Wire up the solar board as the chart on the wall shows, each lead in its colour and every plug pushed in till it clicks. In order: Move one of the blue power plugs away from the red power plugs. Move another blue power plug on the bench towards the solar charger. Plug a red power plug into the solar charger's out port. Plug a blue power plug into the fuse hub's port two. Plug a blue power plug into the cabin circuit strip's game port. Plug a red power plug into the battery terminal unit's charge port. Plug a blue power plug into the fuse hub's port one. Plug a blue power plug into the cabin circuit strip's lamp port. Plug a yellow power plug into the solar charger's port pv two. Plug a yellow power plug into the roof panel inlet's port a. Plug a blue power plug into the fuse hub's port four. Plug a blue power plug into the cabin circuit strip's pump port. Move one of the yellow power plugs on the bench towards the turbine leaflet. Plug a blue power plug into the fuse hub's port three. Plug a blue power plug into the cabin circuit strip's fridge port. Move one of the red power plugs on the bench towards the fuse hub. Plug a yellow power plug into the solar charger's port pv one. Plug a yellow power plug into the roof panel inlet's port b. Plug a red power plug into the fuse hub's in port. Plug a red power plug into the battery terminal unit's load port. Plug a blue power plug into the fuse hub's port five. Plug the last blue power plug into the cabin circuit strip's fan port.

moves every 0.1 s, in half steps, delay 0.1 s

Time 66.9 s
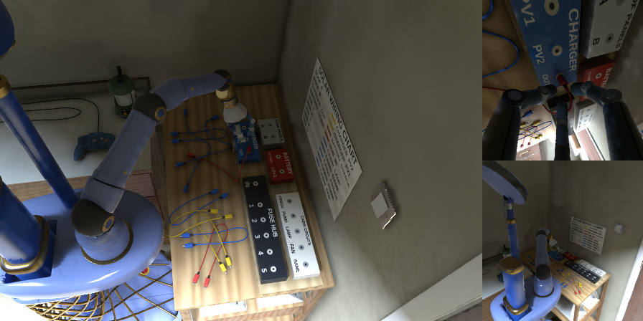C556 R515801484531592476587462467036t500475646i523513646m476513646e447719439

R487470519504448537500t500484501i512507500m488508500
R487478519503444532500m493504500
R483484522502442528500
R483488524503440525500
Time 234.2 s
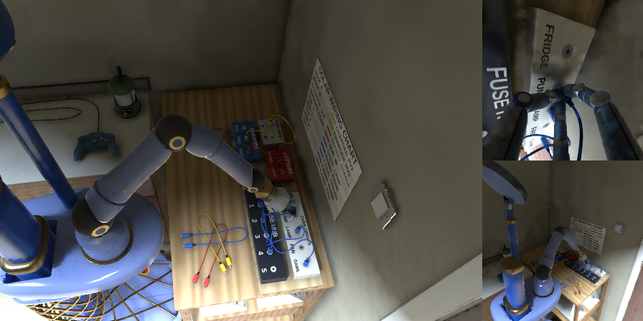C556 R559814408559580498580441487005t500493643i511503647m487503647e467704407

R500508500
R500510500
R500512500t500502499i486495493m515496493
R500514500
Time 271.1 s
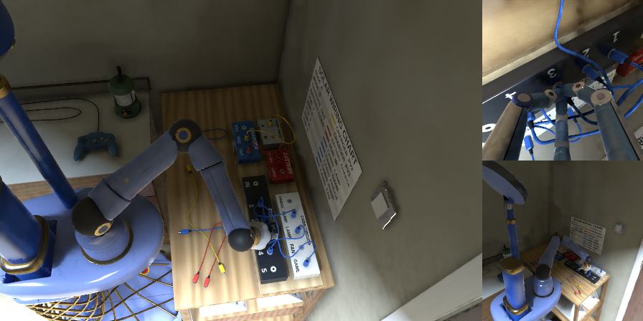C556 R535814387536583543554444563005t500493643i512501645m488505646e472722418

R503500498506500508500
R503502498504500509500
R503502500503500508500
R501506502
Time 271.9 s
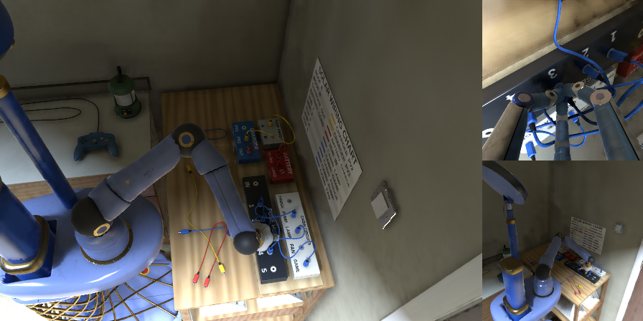C556 R535815387530584545557446562004t500495642i512500645m489506646e475723416

R501516502
hold
hold
R501500502
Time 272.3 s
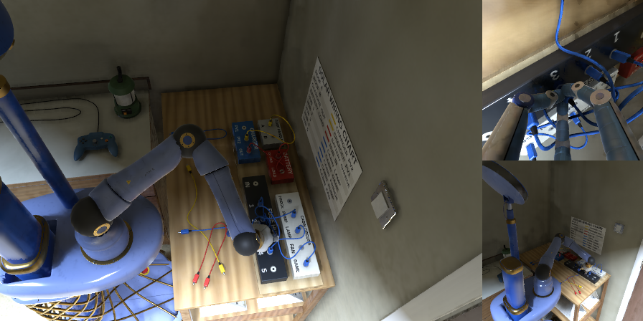C556 R536816387531584546557446562003t500495642i512500645m489506646e475724416

hold
hold
R500502500
R500500500
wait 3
R500506503500502500500t500510494i478491485m524487484
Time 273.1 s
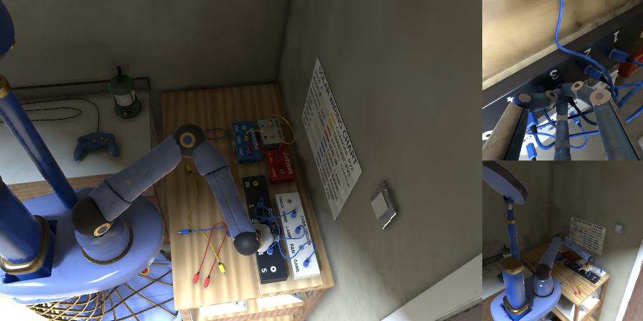C556 R536816387530584545557446562003t500495642i512499645m489506646e475724416

Rt500498499i489498493m512494492
R497488502t500484503i510510501m491506500
R493462500497500502500t500471505i521517503m477513501
R485432496485500510500t500469504i525519503m476516501e465464523
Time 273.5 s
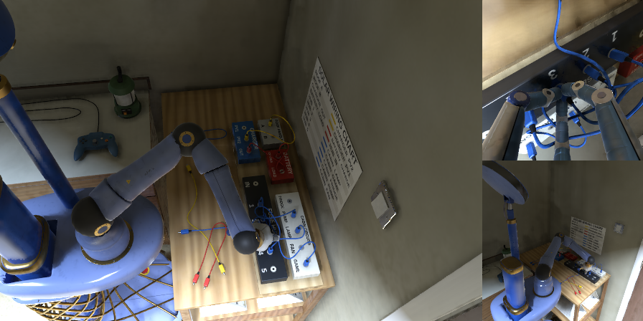C556 R535814387530584545558446561015t500486644i515503644m485508645e474723416

R477418495470502524500i517515501m478514500e450468540
R467412494460508533500i507508500m485510499e441478552
R454416494455516537500m494504499e440494554
R427438500464522533500m502498500e437500557
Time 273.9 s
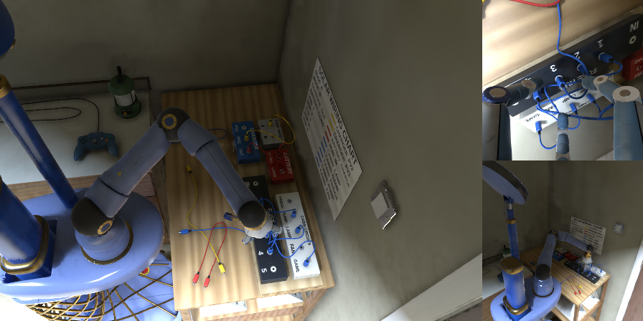C556 R527795385513597519570478568069t500460647i535520647m459524646e461716427

R401464509475528527500m505496501e432502556
R388496515483532534500m505497501e446514548
R387522521485534545500e469532539
R396538522484532553500e489546533
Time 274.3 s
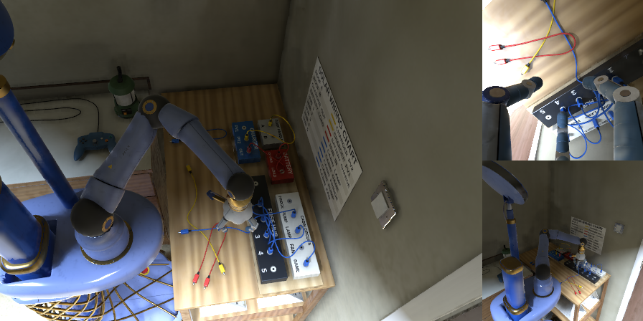C556 R503793387490599504586506551065t500459647i535520647m464521647e449719438

R401542523480530555500e500556527
R406546523477528558500
R409550523477526558500
R413554522477522553500e505552514
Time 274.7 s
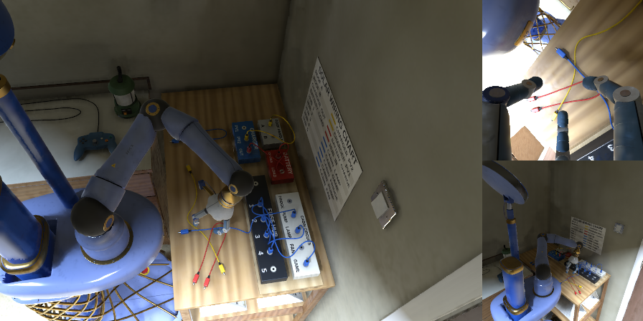C556 R482802392452587495583548528065t500459647i535520647m465521647e449732443

R418560519477518548500e504542509
R437564515481514538500
R461564511487510526500
R479554505493506515500
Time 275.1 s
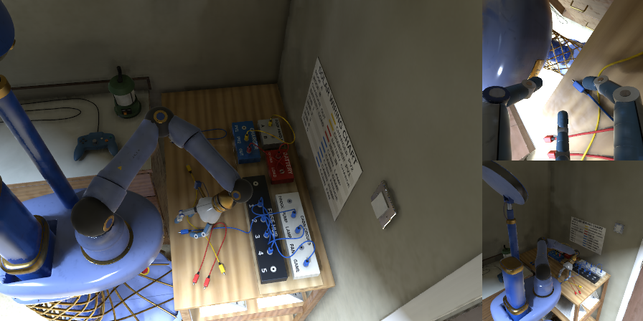C556 R467815395428569490568572511065t500459647i535520647m465521647e450743445

R491540501
R497522500
hold
hold
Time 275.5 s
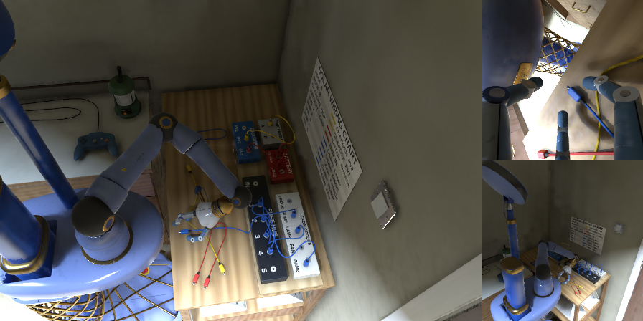C556 R466821396427567490566574509065t500459647i535520647m465521647e451747445

hold
R498504501499498498500t500506500i495497500m505497500
R500510503499494496500t500511500i490495500m510494500
R501516502501494494500t500512500i490494500m511494500
R500518500500494497500t500512500i489494500m511493500
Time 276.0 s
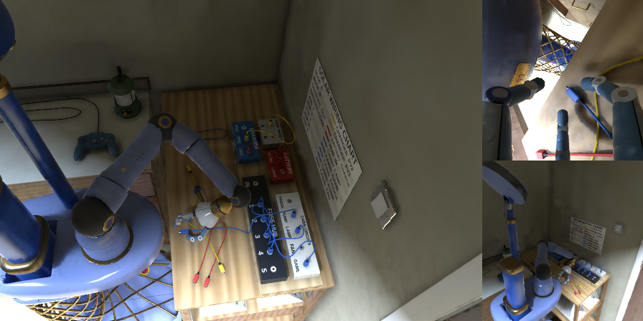C556 R466822396428568488568573511055t500465647i531518647m469518647e450747446

R500518500500496497500t500506500i495497500m505497500
R500518500500498497500t500506498i492495497m508495497
R500516500t500502500i498499500m502499500
R500512500t500502499i498499499m502499499
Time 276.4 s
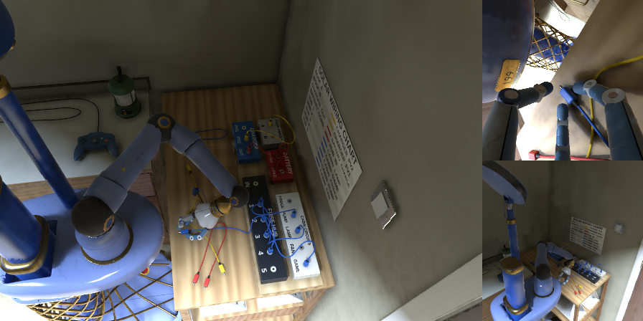C556 R466826396430570486569572513032t500476646i521512646m479512646e450749446

Rt500508497i490494496m510494496
Rt500501501i500500501m501499501
Rt500501500i498499500m502499500
Rt500506498i492495497m508495496
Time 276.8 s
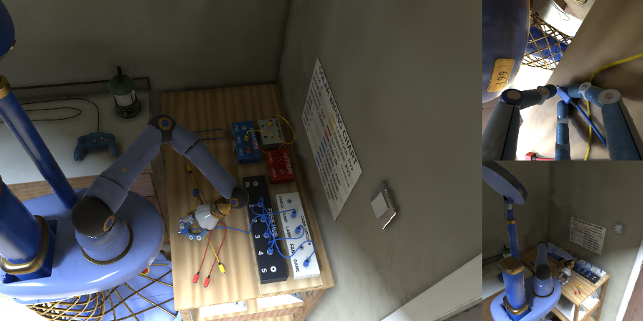C556 R466828396430570486569571513018t500482645i515509644m486508644e450750446

Rt500501501i500500501m500500501
R500504500t500505502i500500502
R500508500t500498501i501502501m498502501
Rt500506497i490495496m510495496
